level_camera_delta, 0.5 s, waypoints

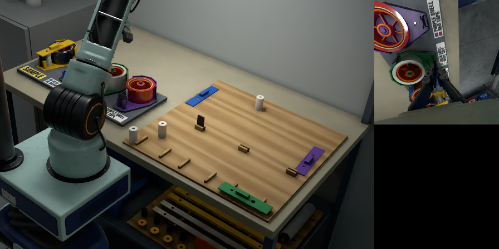R -233 844 1508, -33 94 -6, -54 -24 -80, 3. Base. Camera 954, 4 57 82, 100 -7 0

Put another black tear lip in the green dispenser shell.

R500510500500500500497 B500500500
